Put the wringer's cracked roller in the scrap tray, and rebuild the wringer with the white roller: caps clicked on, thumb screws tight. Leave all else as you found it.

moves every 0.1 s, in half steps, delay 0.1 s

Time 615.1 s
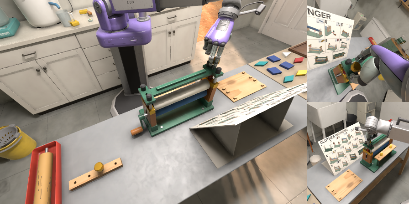C550 R555579369500600501451501413046t515517622i524578623m507578623r492532578l482532570e545532408

R498498501499430498500
R498498501499430498500
R496498501499430498500
R498500501501428497500
R497500499501428497500
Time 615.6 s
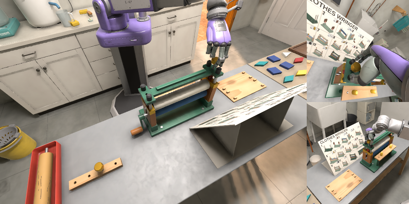C550 R555579369499600500512501401046t515517622i524578623m507578623r492532578l482532570e529533411

R497498499501428497500
R497498499499430498500
R498498501499430498500
R498498501501430497500
R497496499501428497500
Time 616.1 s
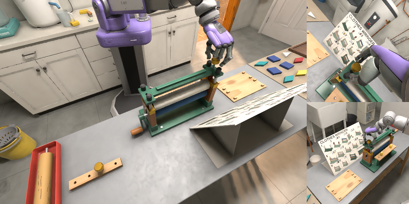C550 R555579369499600500568501427046t515517622i524578623m507578623r492532578l482532570e516533404

R497496499502428499500
R496498500502430499500
R498498501502430499500
R498498501502428499500
R498498501502434499500
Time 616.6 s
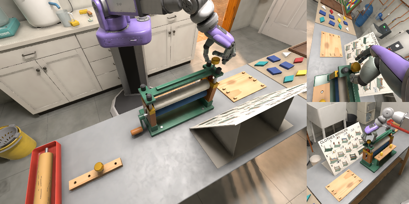C550 R555579369499600499598501482046t515517622i524578623m507578623r492532578l482532570e512532390

R498500501502448499500
R498500501502462499500
R498498501502472499500
R498498501502482499500
hold
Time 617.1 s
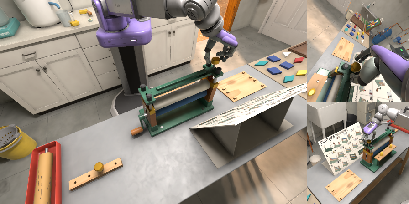C550 R556579368500600499597500525046t515517622i524578623m507578623r492532578l482532570e514532378

hold
hold
Rt500503500i500496500m500496500
Rt500506500i500493500m500493500
Rt500509500i500490500m500490500
Rt500510500i500494500m500495500
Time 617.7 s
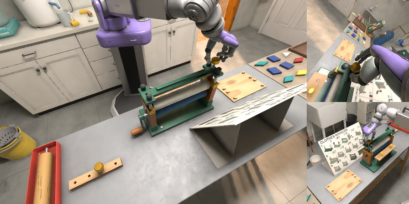C550 R555579368500600499596500528040t515519622i524574623m507574623r492532578l482532570e514532377

Rt500508500i500494500m500495500
Rt500499500i500498500m500499500
Rt502517494i498489498m499490497r500499498l500500499
Rt504535484i497480494m499482492r500499496l501499497
R498498501500502500500t505539480i497478493m499480491l502499496
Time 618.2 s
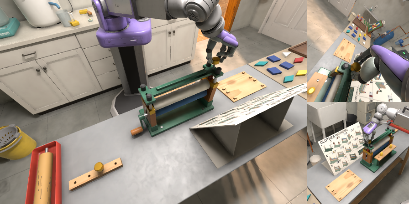C550 R555579368500600500596500528024t515527621i524566623m506566622r492531577l482532569e514532377

R498496501503510501500t504535483i497480494m499483492r500499496l502499496
R498496501503520501500t504535484i497479494m499482492r500499496l502500496
R498498501500530500500t504531487i497481495m499484494r500499496l501499496
R497498503497534499500t503526490i498484496m499486495r500499496l501499496
R497498503499536498500t503520493i498488497m499489496r500499496l500499496
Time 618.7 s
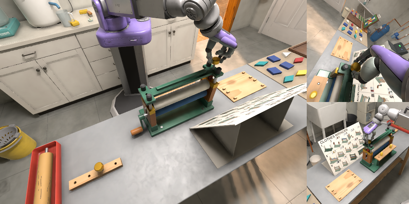C550 R555579368500600500600500509024t514527622i524566623m506566623r492529571l484530562e513533382

R497498503500536500500t503515495i499491498m500492497r500499496
R498498501500538500500t503511497i499493499m501494498r500499496l500501498
R496498501500538500500t503509498i499494499m501495499r500499496
R497498503500536500500t503511497i499493498m500494498r500500496l500501499
R497498503498536501500t503513496i499492498l500501499
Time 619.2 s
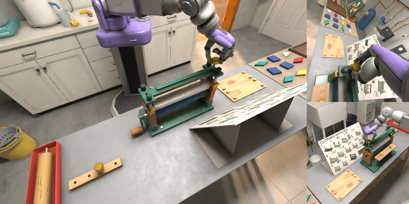C550 R555579368500600501598500479025t514526622i524566623m507567623r492528566l483530558e511533388

R497498503498536501500t503514496m499492497
R497498503500532500500t504518495i498490498m500490497r500501498
R497496503500526500500t504522492i498487497m500488495
R497496503500516500500t505523492
R497496503500508500500t505522492
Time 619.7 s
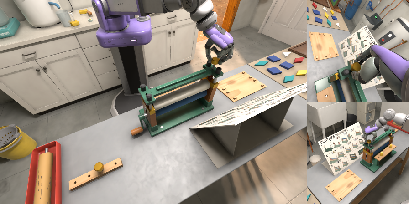C550 R555579368500600501589500454024t514527622i524566623m507566623r492529564l483531557e512533396

Rt505521493m499488496
hold
Rt505519494i497488497m499489496
R497496503498504501500t505518494i497489497m500490496
R498496501498510501500t505517495
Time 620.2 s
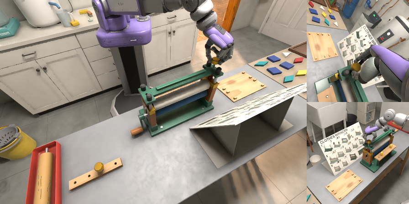C550 R555579368500600501587500452024t514527622i524566623m506566623r492529564l483531557e512533397

R498496501498520501500i498489498m500491497
R498496501500530500500t504518494m500490496
R499498503500538500500t504520493i499488497
R499498503500540500500t503518494i499489497
R499498503498540501500t503516495m499492497
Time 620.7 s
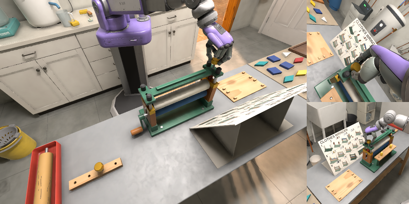C550 R555579368500600500573500432024t515526622i524566623m507566623r492529564l483531557e514533401

R496498501498538501500t504517495m499491497
R496498501500540500500t504520493i498489497m499490496
R498498501500540500500t504522492i497487497m500489496
R499496503500534500500t505523492
R499496503498528501500t505520493i498488497m500490496
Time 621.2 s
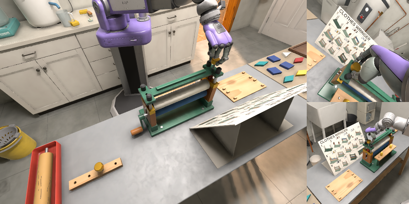C550 R555579368500600500544500410024t513527622i524566623m506566623r492529564l483531557e521533408

R498498501500518500500t507522493i498487497m499488496
hold
Rt507520493i498488497m500489496
Rt507519494i498489497m500490496
Rt507517495i498490498m500491497
R497498503500506500500t507516495m500492497
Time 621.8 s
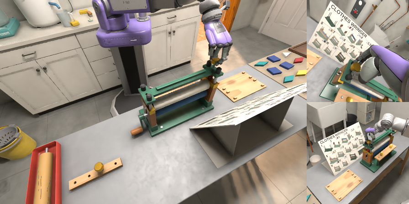C550 R555579368500600500537500407024t513526622i525565623m506566623r492529564l483531557e522533409

R497498503500512500500i498491498
R496498501501518502500t508515496
R496496501501526502500t508514496
R496496501500532500500m499491497
R497498503500534500500t508515496i497490498
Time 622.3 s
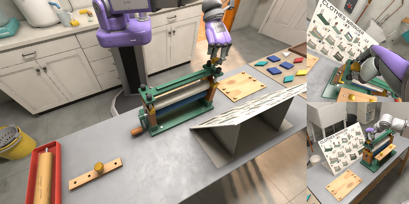C550 R555579368499600500523500403025t514526622i525566623m507567623r492529564l483531557e525533410

R497498503500530500500
R496498501500524500500t505516495m499489496
R496498501500516500500t505515496
R494498502t502513496
Ri498491498m500489496
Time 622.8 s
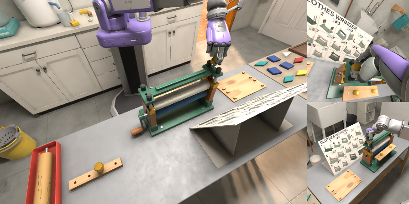C550 R556579368500600500503500400023t518528622i524565623m506568624r492529564l483531557e530533411

R494498502501502502500t501512496i498492498
Rm500490496
hold
R494498502500504500500t501514496i499491498m500489496
R495498504500508500500t501516495i498490498m499487496
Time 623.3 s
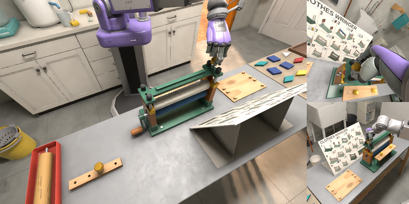C550 R556579368500600500502500400024t518527622i524565623m506568623r492529564l483531557e531533411

R495500504500514500500t501517494i498489497m499487495
R495500504500520500500
R494500502500524500500t501515495i498490498
R493498503501526502500
R493500503501524502500t504516495m499485495
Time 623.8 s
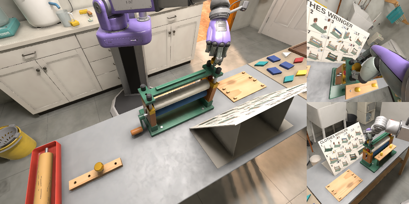C550 R556579368500600500488500401023t514528621i524564623m507569624r492529564l483531557e534533411

R493500503500518500500
R493500503500512500500t505514496i498492498m499488496
Rt505512496i498493498m499489496
Rt505511497i498493498
Rt504512497m500488496
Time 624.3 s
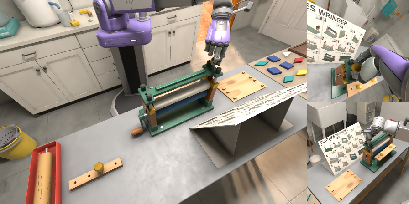C550 R556579368500600499477500403024t515527622i524565623m506568623r492529564l483531557e537533411

Rt504516495i498490498m500486495
Rt506530487i497482495m499479491l501500502
Rt508544475i495473490m498471485r499500500
Rt508546472i495472489m498470484r499500499l501500501
Rt508547471i492472489m498469483
hold
R494500502
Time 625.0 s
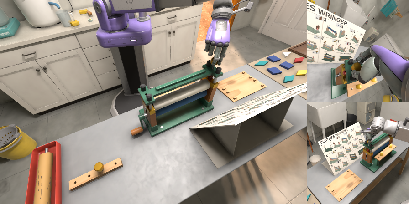C550 R556579368500600499477500403021t515529621i527562623m506567623r492529565l483531557e538533411

R494500502501504502500t510546470
R494500502503510501500
R494500502503516501500
R494500502502522499500
R494500502500526500500i492472488m498468482
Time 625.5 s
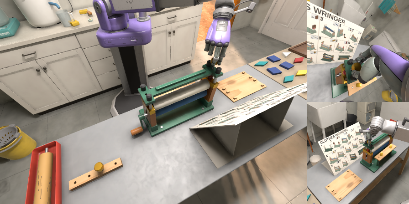C550 R556579368500600500470500405020t514529621i527561623m506568623r492529565l483531557e539533410

R495500504501528502500
R495500504501528502500
R493500505503530501500
R493500505502526499500
R491498505501522502500t514546470m498467482
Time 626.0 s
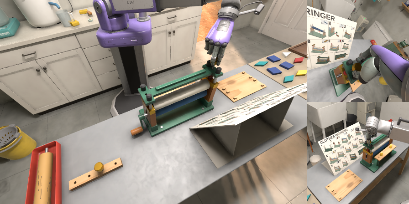C550 R556579368500600500449500414021t511529621i526561623m506568624r492529565l483531557e545532408

R491498505501516502500
hold
Rt516547469m497466481
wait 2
Rt509527489i496486496m498482493r500500499l501500500
Rt499500500i499500500m499500500r500499500l500500499
Rt499500500i500501500m500501500r499500500l500500501
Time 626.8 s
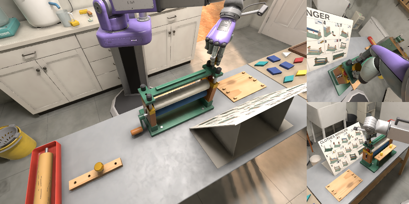C550 R556579368500600500443500418022t512529621i526562623m507569624r492529565l483531557e548532407

Rt499499500r500501500l500500501
R493500503i499499499m500500499r500501500
R494500502t499500499m500500499
Rt500496499i499502499m500504499
Rt502493500i499507500m500507500r500500505l500501504
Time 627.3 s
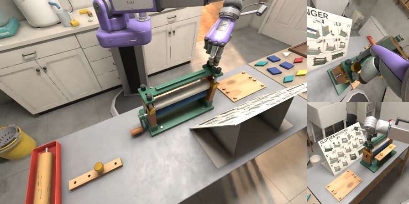C550 R555579368499600500441500419029t511525621i526567623m507572623r492529565l483531557e548532407

Rt503491500i498511500m499508500r500501507l500500508
Rt503492501i498513500m499509500l500501510
Ri499507500m499505499r499502505l500500505
Rr499501503l500501502
Rm500499500r499501503l500501502
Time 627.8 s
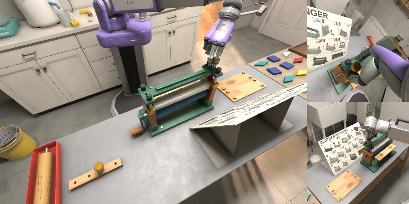C550 R555579369499600501441500419051t515515622i524580623m506582622r491531574l482532566e548532407

Rm500498500
Rr500500502l500501502
Rm500499500l500500502
Rr500500501
R498492501
R498484501l500500501
R498468501l500500501
R496448501
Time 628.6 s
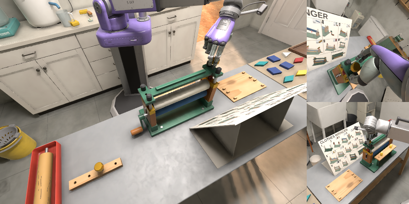C550 R555578369499600501441500419050t515514622i524580623m506580623r491532578l482532569e548531407

R489438498500496500500l500500501
R475440490500492500500
R453458477499484498500
R431476464499474498500
R414490454500466500500
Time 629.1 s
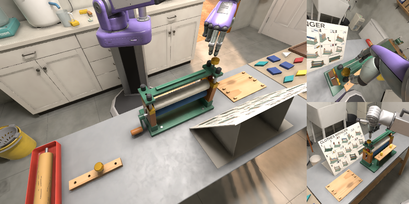C550 R549565365500600501449501414050t515514622i524580623m506580623r491532578l481532570e537520404

R410496449500464500500
R407498448500464500500
R407500452500464500500
R403500454497464499500
R401498454497464499500
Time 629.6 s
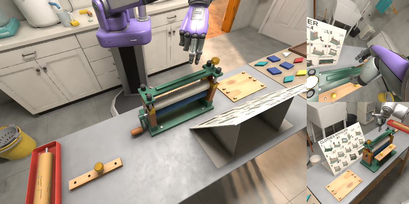C550 R528564354499600502475501403050t515515622i524580623m506580623r491532578l481532570e515520398

R400496452499466498500
R400498452500466500500
R400500452498464501500
R402498452498464501500
R402498452500464500500
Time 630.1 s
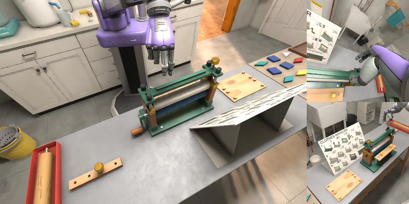C550 R503564341500600501507501400050t515515622i524580623m506580623r491532578l481532570e486521389

R404496451499464498500
R404498451499466498500
R403500449498466501500
R403502449498464501500
R403502449500462500500
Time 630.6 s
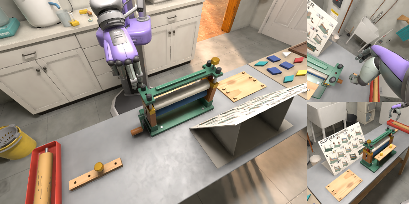C550 R479564328500600501538501408050t515515622i524580623m506580623r491532578l481532570e459521375

R414512447500470500500
R429530444500480500500
R441550441500488500500
R443562436500492500500
R445566435498496501500
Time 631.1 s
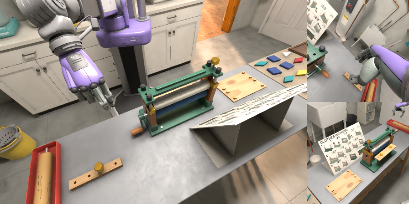C550 R457572311500600501560501420050t515515622i524580623m506580623r491532578l481532570e436528354

R451570433498496501500
R455570432498496501500
R454568430498496501500
R457564437498496501500
R463564448500496500500
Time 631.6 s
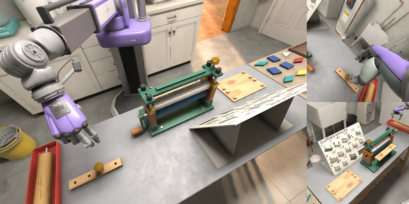C550 R446589295500600501563501422050t515515622i524580623m506580623r491532578l481532570e427541339

R473566463498496501500
R485566478498498501500
R495566491
R497566499
R500566504
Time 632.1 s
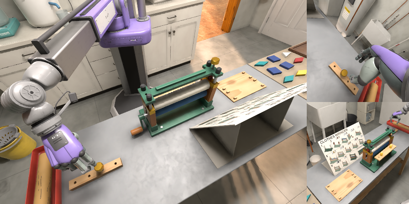C550 R441608286500600501565501424050t515515622i524580623m506580623r491532578l481532570e422559329

R498564507
R498552505
R499538503
R499524503
hold
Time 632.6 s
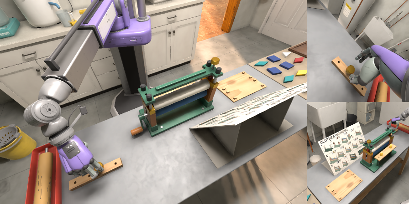C550 R440622286500600501565501424050t515515622i524580623m506580623r491532578l481532570e422569330

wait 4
R501496502
hold
hold
hold
R498504501
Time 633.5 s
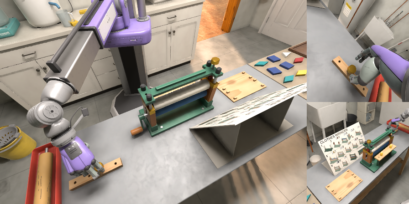C550 R441623286500600501564501424050t515515622i524580623m506580623r491532578l481532570e422570330

R498512501
R500524500
R503532501
R501528502
R501518502
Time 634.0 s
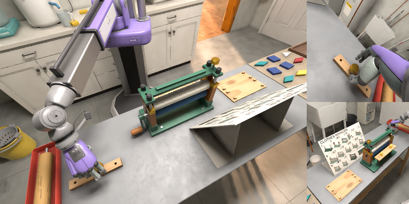C550 R441629286500600501565501424050t515515622i524580623m506580623r491532578l481532570e422574329

R499508503
hold
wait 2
R498498501t500503500i500495500m500497500
R496498501t500506500i500492500m500494500
Rt500509500i500490500m500491500
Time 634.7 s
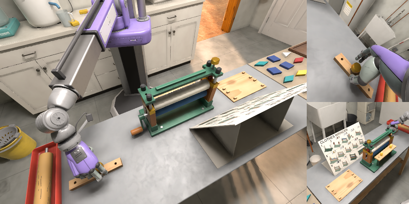C550 R441630286500600501564501424049t515515622i524579623m506579623r491532578l481532570e422576329

Rt500509500i500489500m500490500
Rt500507500i500490500m500489500
Rt500507500i500496500m500496500
Rt500500499i499499500m500501500
Rt501510497i499495499m500496499r500499498l501500499
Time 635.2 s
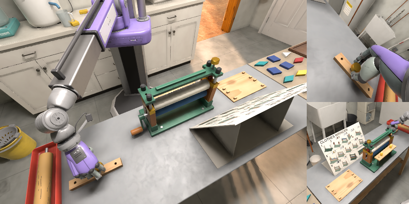C550 R441630286500600501564501424027t515524623i525566623m506567623r491532578l481532570e422576329

Rt502520493i498489497m500490496r500499496l502499497
Rt503527490i498485496m500486495l502499496
Rr500499496l502499496
Rt503526490i498485496m499487495r500499496l502500496
Rr500499496l501500496
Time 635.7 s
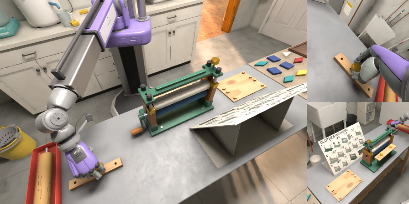C550 R441631286500600501565501424024t515526622i524565623m507566623r491530575l483531566e422576329

R499496503r500499496l501499496
R499488503r500499496l500499496
R500480504r500499496l500500497
R500474504r500499496
R499470503r500500496l500501499
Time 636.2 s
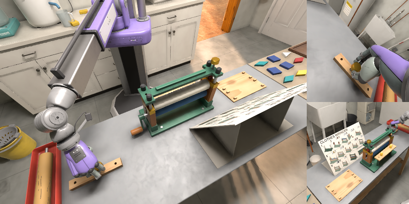C550 R441629286500600501565501424024t515527622i525565623m506566623r492529569l483530559e422575330

R497468499
R497470499i497484496r500500496l501501499
R498470501
R499468503
R499466503
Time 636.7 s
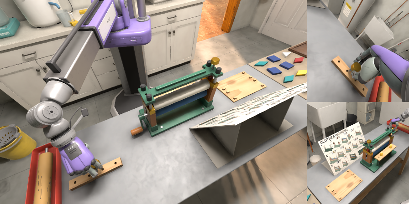C550 R440622286500600501565501424024t515527622i525565623m506566623r492529565l483531556e422569329

R501466504500498500500
R505452509500496500500
R509436514500494500500
R512422519500490500500
R514412520500488500500
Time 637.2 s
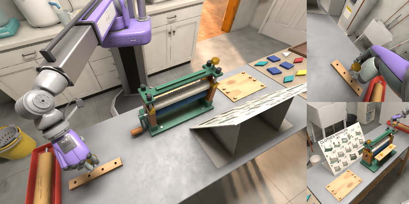C550 R442609288499600501567501426024t515527622i525565623m506566623r492528565l484531556e423556331

R517408523500488500500
R521410528501488497500
R528420539501486497500
R536430548500486500500
R542436559500484500500
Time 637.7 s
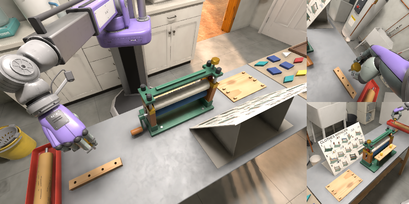C550 R447589294500600500574500433024t515527622i525565623m506566623r492528565l484531556e425541335

R543438563502484499500
R548440563502484499500
R553444561500484500500
R555446560500484500500
R555446560502484499500
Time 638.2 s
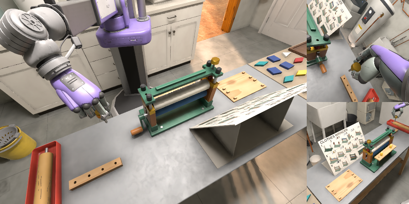C550 R459574309499600500583501444024t515527622i525565623m506566623r492528565l484531556e434528346

R556456562502484499500
R557468564501484497500
R562480566501482497500
R565490565500482500500
R566500560500484500500
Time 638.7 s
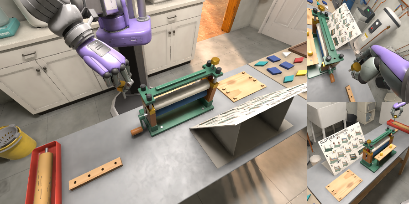C550 R474565325500600500590500456024t515527622i525565623m506566623r492528565l484531556e445521358

R559504554502484499500
R540510538501486497500
R524520523501488497500t504525491m500486495l500500501
R509528512500490500500
R501530504500490500500
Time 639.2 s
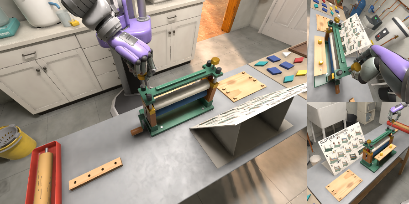C550 R487567336500600500595500469024t515526622i525565623m506566623r492528565l483531556e455523365

R496524501
R496520501500494500500
R496512501
R498502501
hold
